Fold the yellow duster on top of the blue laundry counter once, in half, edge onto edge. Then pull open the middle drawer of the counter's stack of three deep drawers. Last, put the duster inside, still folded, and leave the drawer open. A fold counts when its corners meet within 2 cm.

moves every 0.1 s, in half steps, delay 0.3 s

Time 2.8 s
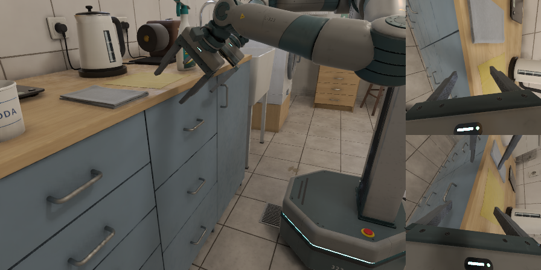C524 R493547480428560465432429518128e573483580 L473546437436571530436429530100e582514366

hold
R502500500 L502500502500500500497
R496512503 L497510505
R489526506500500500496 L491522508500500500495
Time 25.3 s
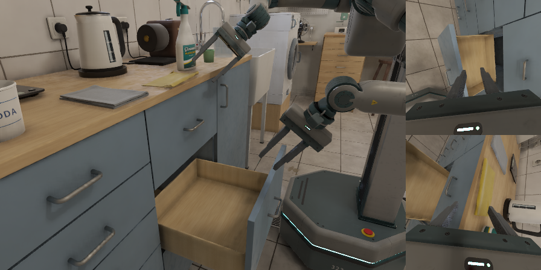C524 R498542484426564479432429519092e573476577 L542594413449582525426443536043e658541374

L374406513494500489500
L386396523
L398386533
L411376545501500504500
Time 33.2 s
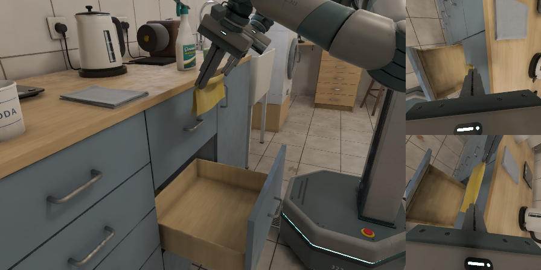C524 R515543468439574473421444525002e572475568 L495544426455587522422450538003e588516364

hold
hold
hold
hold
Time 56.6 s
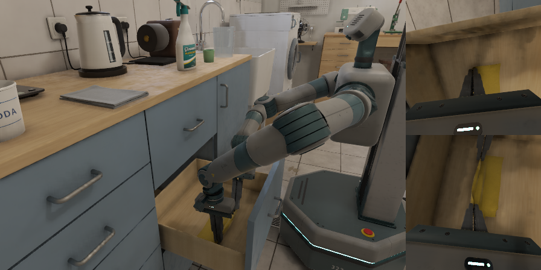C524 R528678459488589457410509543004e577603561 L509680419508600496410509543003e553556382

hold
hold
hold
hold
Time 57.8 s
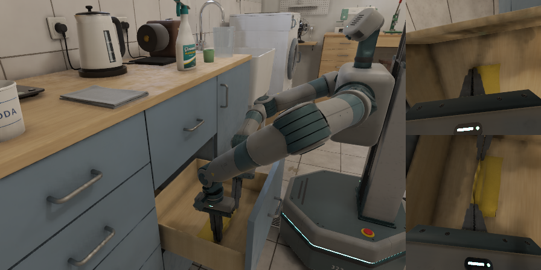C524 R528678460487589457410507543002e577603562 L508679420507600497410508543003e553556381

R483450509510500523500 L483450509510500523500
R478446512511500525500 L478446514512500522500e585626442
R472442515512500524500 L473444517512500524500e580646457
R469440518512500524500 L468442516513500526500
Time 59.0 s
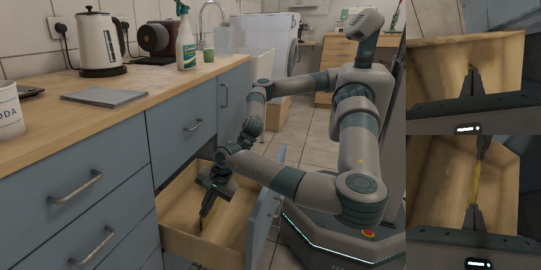C524 R514654466452584474416464540002e573581563 L494655426468594515415465540003e582591363

R485490509504500509500
L496494503
R500496502
hold
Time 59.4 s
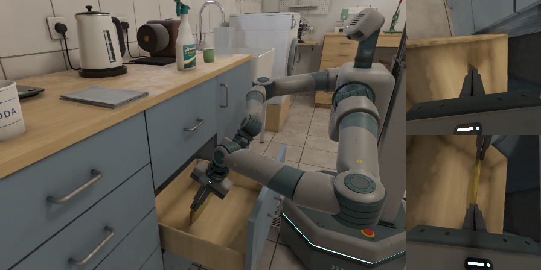C524 R506651470444580478420454539002e572579563 L487651430459589520420454538003e581591363

hold
hold
hold
hold
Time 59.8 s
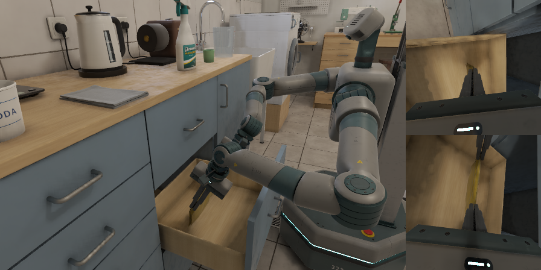C524 R506650470443579478420453538002e572579563 L487651430458589520420453538003e582592363

hold
hold
hold
hold
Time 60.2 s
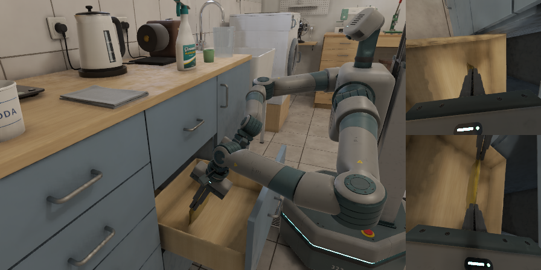C524 R506650470443579478420453538002e572579563 L487651430458589520420454538003e582592363

hold
hold
hold
hold
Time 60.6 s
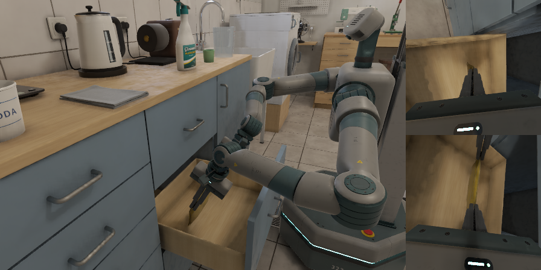C524 R506650470443579478420453538002e572579563 L487651430458589520420454538003e582592363

hold
Le497480496
Le495466495
Le491454496
Le491460497
Le495468497
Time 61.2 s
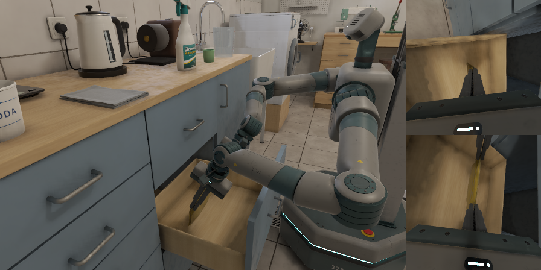C524 R506651470443579478420453538002e572579563 L487651430458589520420454538003e582591363

L500496500
hold
hold
hold
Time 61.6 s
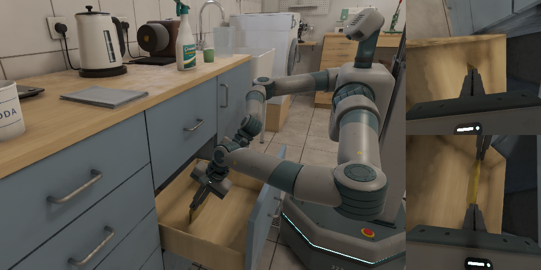C524 R506650470443579478420453538002e572579563 L487651430458589520420454538003e581585363

R500518500 L502518500
R500540502500500498500e505540495 L500538500500500500500
R500560500e506556491 L500558500500500498500
R504562499497500496500e507560493 L502560500497500496500
R515554493497500492500e507550495 L515552495497500492500e477466510
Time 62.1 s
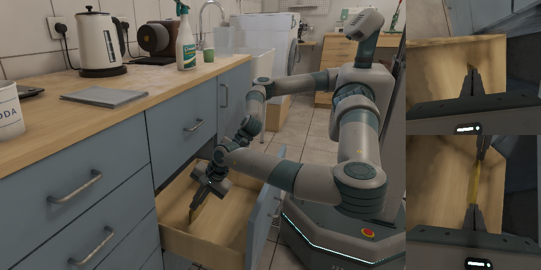C524 R506651470443579478420453538002e572579563 L487652430458589520420453538003e580584362

R528540489494500487500 L528540489494500489500
R542530482491500483500 L543530480493500483500
R549526479491500481500 L551526477491500481500
R553526476490500479500 L553526476490500479500
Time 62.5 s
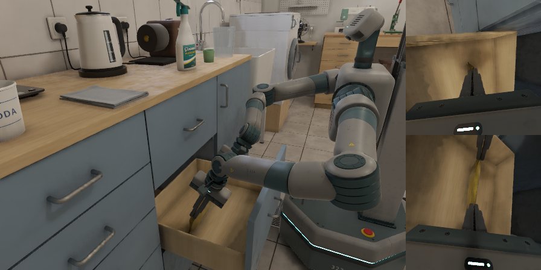C524 R506661470445580477419455538002e573588562 L487662430460590519419456539003e577579364

R551526477490500477500 L551526477490500479500
R549530477490500477500 L551530477490500477500
R547532477490500479500 L549532477490500477500
R547534479490500479500 L549534477488500478500
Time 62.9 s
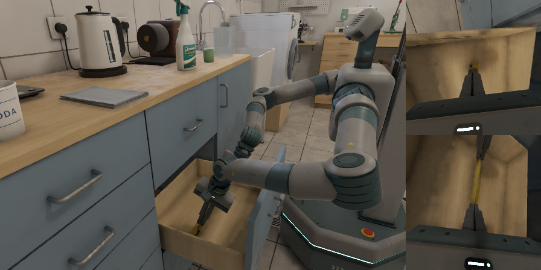C524 R513666466453584473415466540002e574593563 L494667426469594515415466540003e577579364

R549534479490500479500 L549534477488500480500
R545532480490500479500 L545530480490500479500
R542530482491500481500 L542528482491500481500
R528520487 L528518487
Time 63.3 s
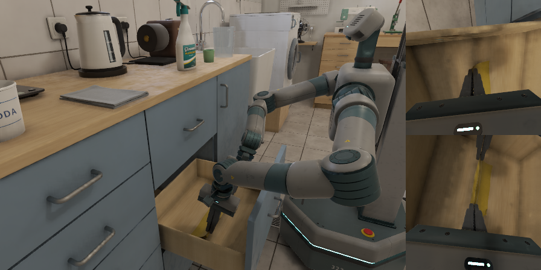C524 R520671463463587469412477542002e575597562 L501672423480597510412477542003e575576364

hold
hold
hold
hold
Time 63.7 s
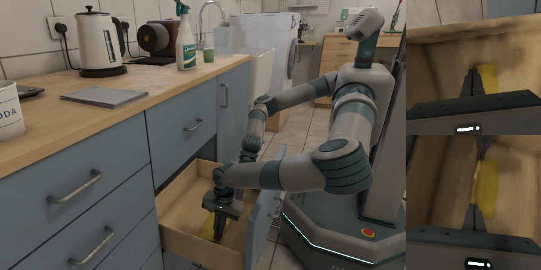C524 R528677459473589464410490543002e577602562 L508678420491600504410490543003e571571367

R500498502500500500514 L502496500500500500513
hold
hold
hold
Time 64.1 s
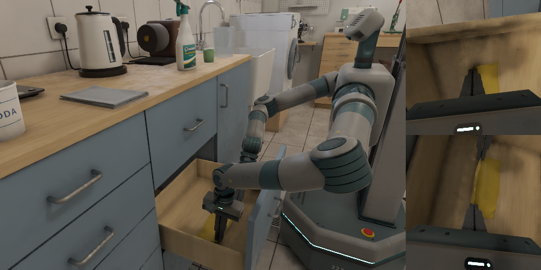C524 R528678459474589464410491543008e577603561 L509679419492600504410491543003e571571367

R504496499500500498510 L504496499500500498510
R513488496497500494500 L513488496497500494500
R525478489494500489514 L525478489494500489514
R528470487494500487500 L530468486494500487500
R525460489494500489508 L526460487494500489508
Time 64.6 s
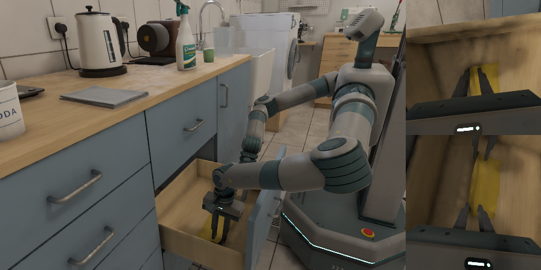C524 R528678459474589464410491543026e577603562 L509678419492600504410491543026e571571367

R508444497500500498500 L509444496499500496500
R491424506503500508508 L491422506503500506509
R476404512507500515500 L476404512507500515500
R468390516509500519512 L468392516508500521511
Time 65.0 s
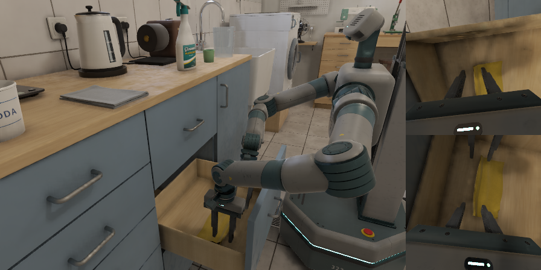C524 R532674457480590461410498543048e577602562 L513675417498600501410498543048e573574365

R469382518510500523500 L468382516510500523500
R472376515512500524514 L472374513511500525515e529538493
R480372512513500526500 L479370510513500526500
R485370509513500526508 L485370507511500526507
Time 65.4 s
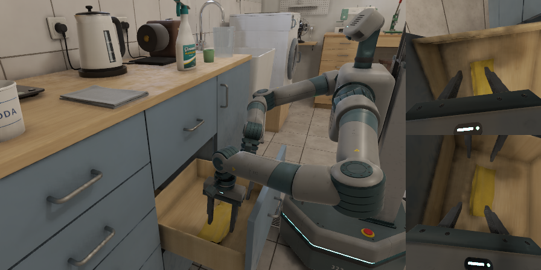C524 R529660459474589463410492543068e574593564 L510661419493600504410492543068e580585363

R491388506510500523500 L491386506510500523500
R494410503507500517500 L495410505507500517500
R498446502506500511500 L496444503
R500472500503500506500
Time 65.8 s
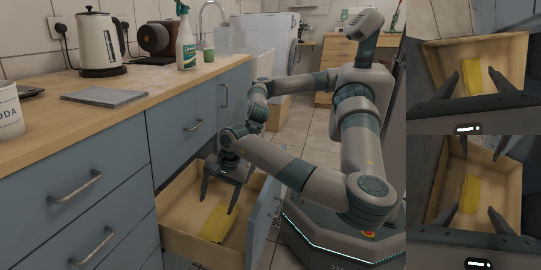C524 R525639461462587470412476542090e572577564 L506640421478597511412476541090e585592362

L500490500500500502500
hold
hold
hold
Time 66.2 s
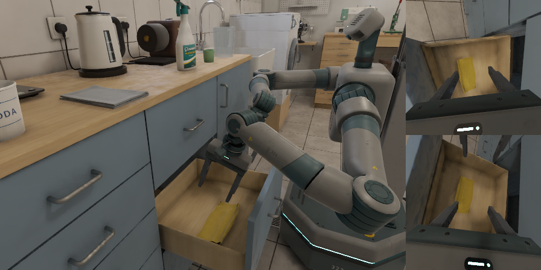C524 R524628461455585473415468541090e572569563 L505629421471595514414468541090e586594362

hold
hold
hold
hold
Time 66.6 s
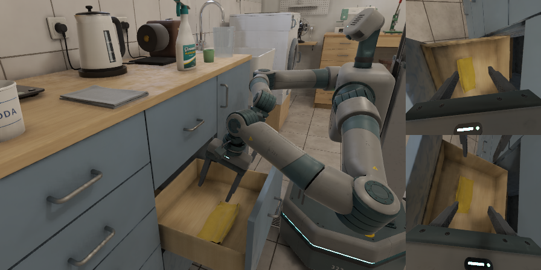C524 R524628461455585473415468541090e572569563 L505629421471595514414468541090e586594362

hold
hold
hold
hold
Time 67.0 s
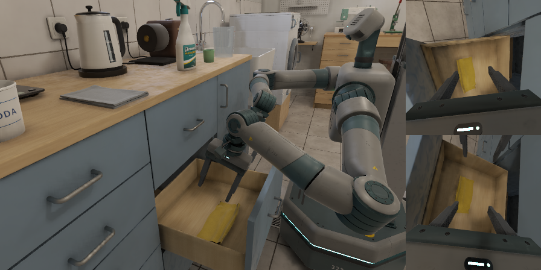C524 R524628461455585473415468541090e572569563 L505629421471595514414468541090e586594362

hold
hold
hold
hold
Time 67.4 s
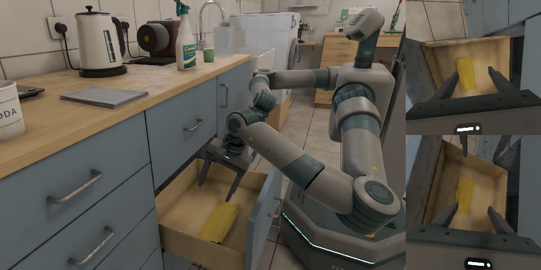C524 R524628461455585473415468541090e572569563 L505629421471595514414468541090e586594362

done
